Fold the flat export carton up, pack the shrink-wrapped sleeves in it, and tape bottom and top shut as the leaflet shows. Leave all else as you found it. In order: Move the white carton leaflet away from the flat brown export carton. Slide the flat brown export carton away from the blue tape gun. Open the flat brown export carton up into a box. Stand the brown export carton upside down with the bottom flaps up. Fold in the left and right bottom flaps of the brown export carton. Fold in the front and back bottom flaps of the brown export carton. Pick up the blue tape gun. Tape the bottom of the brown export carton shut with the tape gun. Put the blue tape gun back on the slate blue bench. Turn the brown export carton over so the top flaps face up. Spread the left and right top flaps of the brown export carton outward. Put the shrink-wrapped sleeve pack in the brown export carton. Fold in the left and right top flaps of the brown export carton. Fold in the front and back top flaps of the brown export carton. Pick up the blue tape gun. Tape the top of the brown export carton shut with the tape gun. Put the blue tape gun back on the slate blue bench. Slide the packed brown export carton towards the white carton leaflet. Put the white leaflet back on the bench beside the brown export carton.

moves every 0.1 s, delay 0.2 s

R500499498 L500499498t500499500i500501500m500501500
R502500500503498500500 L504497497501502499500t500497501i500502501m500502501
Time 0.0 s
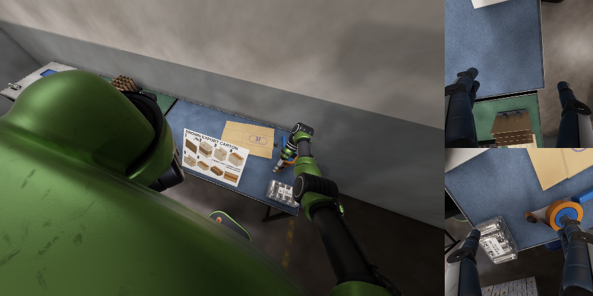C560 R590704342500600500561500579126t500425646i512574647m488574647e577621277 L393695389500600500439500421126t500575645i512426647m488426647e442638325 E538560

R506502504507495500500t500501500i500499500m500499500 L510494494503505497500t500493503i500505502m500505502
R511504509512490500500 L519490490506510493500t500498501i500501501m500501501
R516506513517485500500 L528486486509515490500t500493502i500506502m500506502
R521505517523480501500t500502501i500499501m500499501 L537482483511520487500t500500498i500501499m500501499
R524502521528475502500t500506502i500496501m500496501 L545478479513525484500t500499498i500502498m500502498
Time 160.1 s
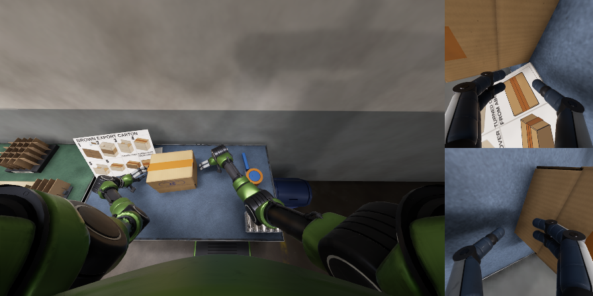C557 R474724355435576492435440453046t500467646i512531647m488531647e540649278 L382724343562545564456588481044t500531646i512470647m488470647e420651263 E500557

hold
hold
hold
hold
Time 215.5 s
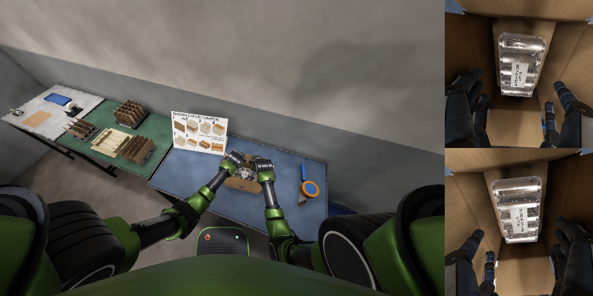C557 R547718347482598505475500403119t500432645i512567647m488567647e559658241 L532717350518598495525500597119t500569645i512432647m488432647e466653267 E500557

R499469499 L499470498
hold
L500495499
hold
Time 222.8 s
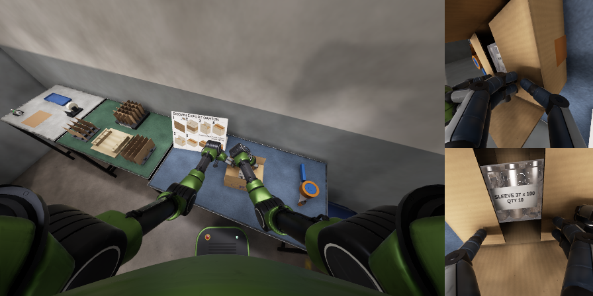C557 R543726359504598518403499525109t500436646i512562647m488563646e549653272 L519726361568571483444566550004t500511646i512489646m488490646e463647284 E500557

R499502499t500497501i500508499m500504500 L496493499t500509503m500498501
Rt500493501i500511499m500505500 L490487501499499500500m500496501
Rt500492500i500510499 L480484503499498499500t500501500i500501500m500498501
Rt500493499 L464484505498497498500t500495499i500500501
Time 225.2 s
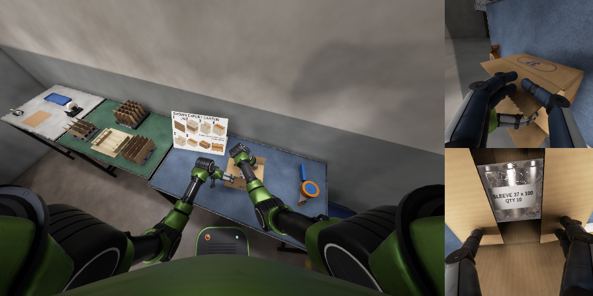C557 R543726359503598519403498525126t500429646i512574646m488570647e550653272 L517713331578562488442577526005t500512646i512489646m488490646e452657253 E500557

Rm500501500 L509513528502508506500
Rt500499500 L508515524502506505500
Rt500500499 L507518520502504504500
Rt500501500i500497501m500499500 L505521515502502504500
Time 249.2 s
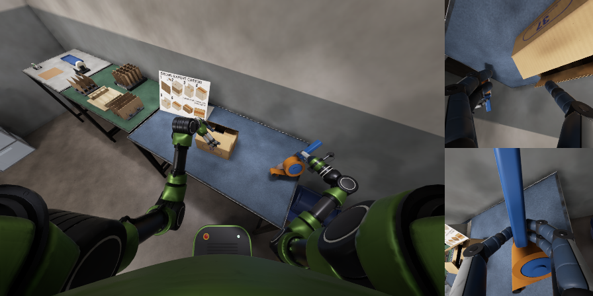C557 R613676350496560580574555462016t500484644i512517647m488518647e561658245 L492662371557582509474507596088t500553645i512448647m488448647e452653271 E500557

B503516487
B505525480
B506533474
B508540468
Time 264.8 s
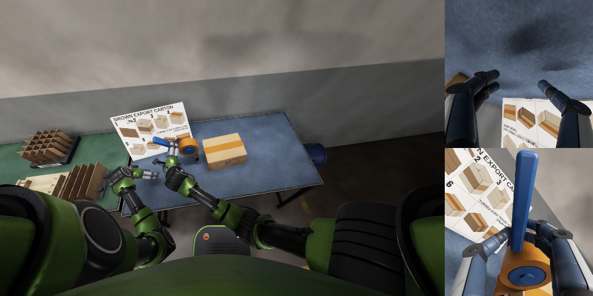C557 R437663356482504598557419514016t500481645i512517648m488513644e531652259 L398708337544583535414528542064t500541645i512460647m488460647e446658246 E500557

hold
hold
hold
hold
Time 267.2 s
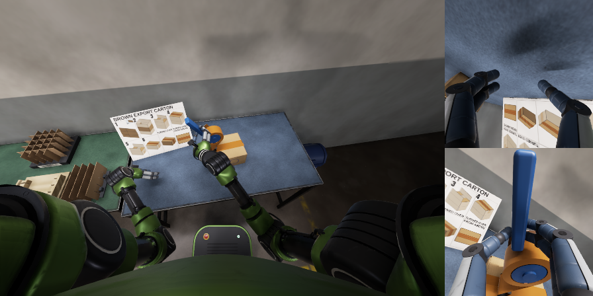C557 R475644365481506598581444519016t500482645i512517647m488515645e553657251 L399708337544583535414528542064t500541645i512460647m488460647e446658246 E500557

R501502499496500515500
Rt500521490i500480492m500482493
hold
hold
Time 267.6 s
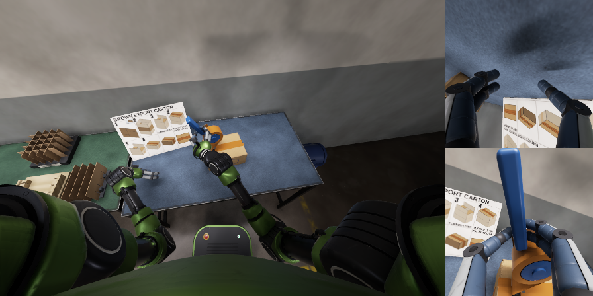C557 R475644366480507598590461521016t500484645i512516647m488517646e553657250 L399708337544583535414528542064t500541645i512460647m488460647e446658246 E500557

hold
R498503499499502499500
R494504498500504497500
R487504495500506497500
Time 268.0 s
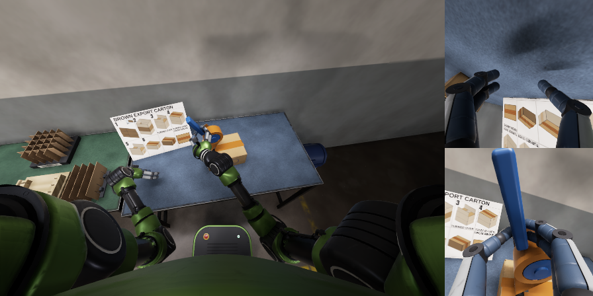C557 R475644366481507598591464521016t500484644i512516647m488517646e554657250 L399708337544583535414528542064t500541645i512460647m488460647e446658246 E500557

R481505492500506497500
R475504490500504498500
R472503490500502498500i500482492m500480492
R473502491501500496500
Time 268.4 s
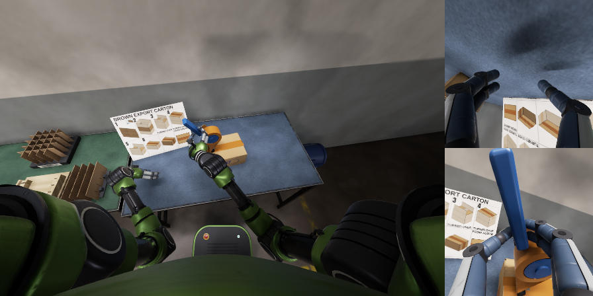C557 R471645365486507599590460515016t500484644i512515647m488518647e552657251 L399708337544583535414528542064t500541645i512460647m488460647e446658246 E500557

R477502492501500493500
R482502494502500490500
R487501496503500487500
R490500497504500485500
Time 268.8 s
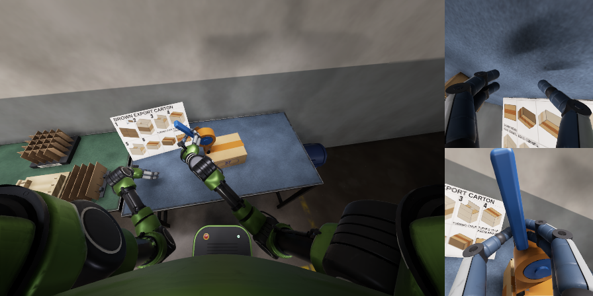C557 R463646362488507599588454514016t500484644i512516647m488518647e548657253 L399708337544583535414528542064t500541645i512460647m488460647e446658246 E500557

R492499497505500484500
R488501495505500484500
R483503493505500484500
R477505492504500485500
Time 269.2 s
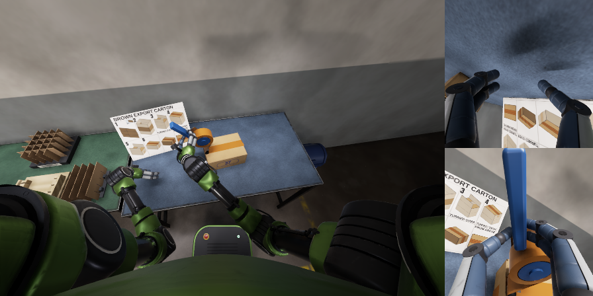C557 R459646361489504599579440512016t500483644i512517647m488516646e544656255 L399708337544583535414528542064t500541645i512460647m488460647e446658245 E500557

R475508492504500485500
R475512492504500486500
R476514492504500486500i500480491m500484493
R477516492503500487500
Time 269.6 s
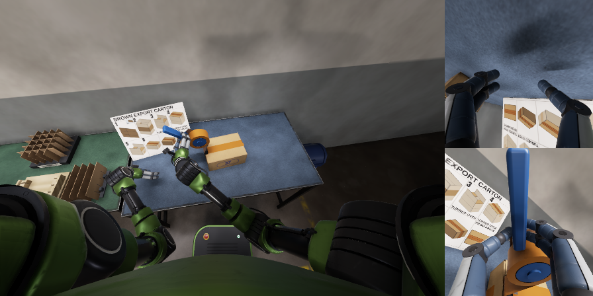C557 R452649359489502599568427509016t500483645i512517647m488515646e540655257 L399708337544583535414528542064t500541645i512460647m488460647e446658245 E500557

R478517493503500487500
R479519493504499486500
R481521493504499486500
R483523493504499485500
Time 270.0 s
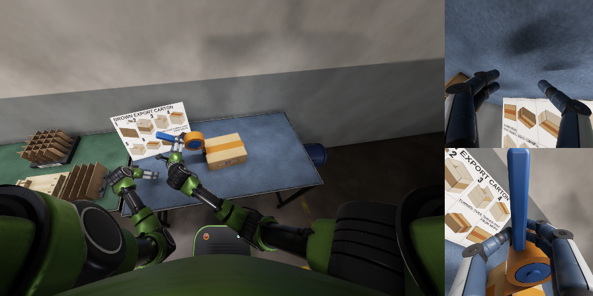C557 R444654357490499599557418506016t500483645i512517647m488515646e534653258 L399708337544583535414528542064t500541645i512460647m488460647e446658245 E500557

R484523493504500486500
R486522494504500486500
R488519495503500488500
R493513497502500491500
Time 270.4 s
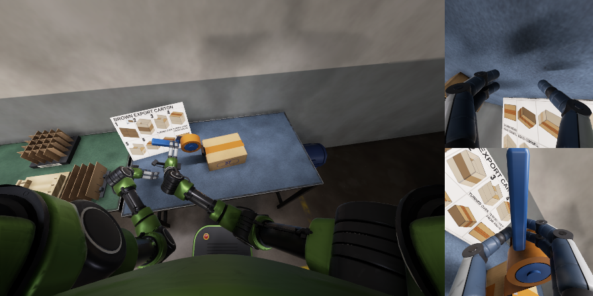C557 R437663355489496599543410501016t500483645i512516647m488515646e528651260 L399708337544583535414528542064t500541645i512460647m488460647e447658245 E500557

hold
hold
hold
hold
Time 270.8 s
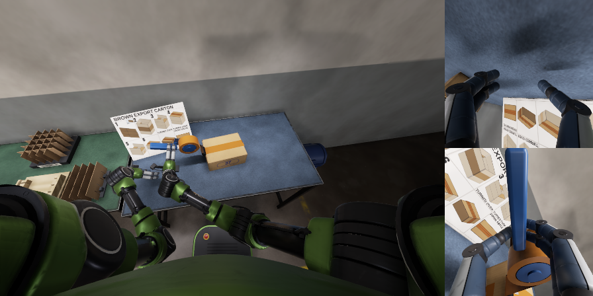C557 R435666355488495599536407500016t500483645i512516647m488515646e525650260 L399708337544583535414528542064t500541645i512460647m488460647e447658245 E500557

R500498498499499500500
R497497497498498501500
R494497496498498502500
R493497496498498503500
R497499497499498504500
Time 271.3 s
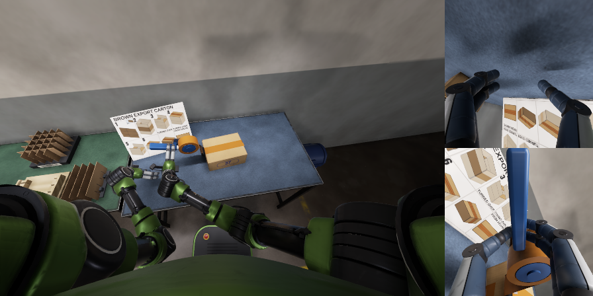C557 R434666354487497599537407502016t500483645i512517647m488515646e525650260 L399708337544583535414528542064t500541645i512460647m488460647e447658245 E500557

R503501499499499504500
R506502500
hold
hold
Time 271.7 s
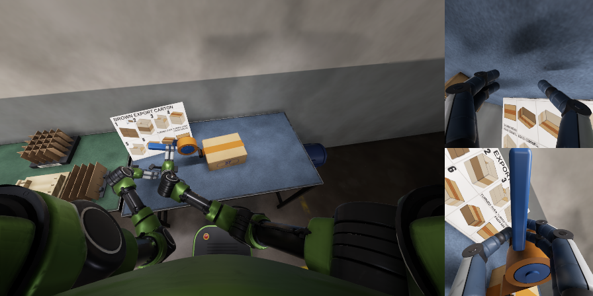C557 R434667354486498599541409504016t500483645i512517647m488515646e526650260 L399708337544583535414528542064t500541645i512460647m488460647e447658245 E500557

hold
hold
R506496500501499500500
R510493502502499500500
R511494503503499495500
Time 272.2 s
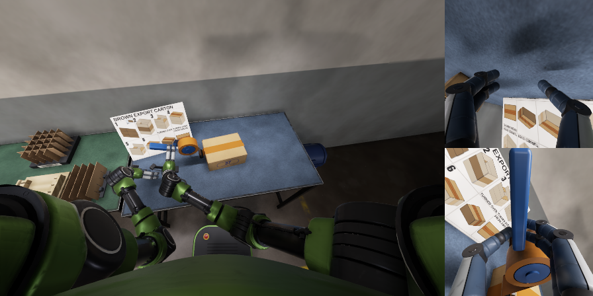C557 R434667354486498599542409504016t500483645i512517647m488515646e526650260 L399708337544583535414528542064t500541645i512460647m488460647e447658245 E500557

R508495502504500489500
R505498500505500483500
R502498499506500480500
R501499499506500479500i500478491m500486495
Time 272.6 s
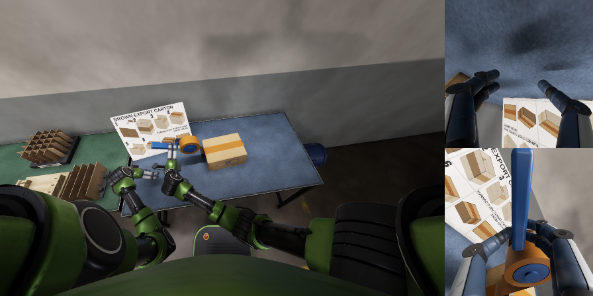C557 R437666355484496599537407502016t500483645i512517647m488514646e528651259 L399708337544583535414528542064t500541645i512460647m488460647e446658245 E500557

R501499500506500480500
R502503499504500485500i500476490m500489496
R503508499
R504515499
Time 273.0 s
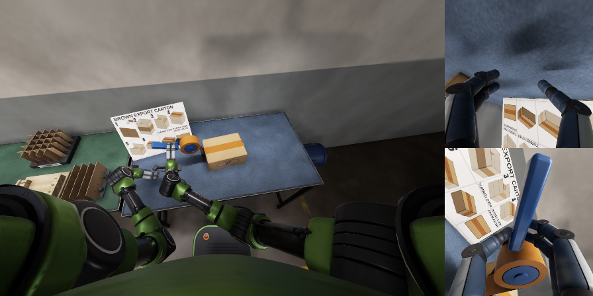C557 R437666355483494598517402497018t500482645i512520648m488512645e527650260 L399708337544583535414528542064t500541645i512460647m488460647e447658245 E500557

R504520500
R504523500
R504523501
R504522500
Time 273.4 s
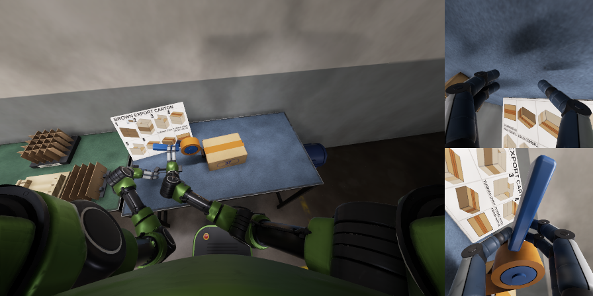C557 R437670355483494598514401496018t500482645i512521648m488513646e526650260 L399708337544583535414528542064t500541645i512460647m488460647e447658245 E500557

R503519500
R499512498500501500500
R493504497499501503500
R486497495499500507500i500472488m500490496
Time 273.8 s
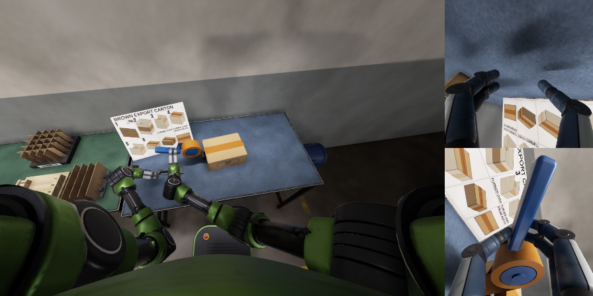C557 R437678355483494598515401496018t500482645i512521648m488513646e525649261 L399708337544583535414528542064t500541645i512460647m488460647e447658245 E500557

R480492493498500509500
R476490492497500510500
R476490491497500509500
R482492493498500506500
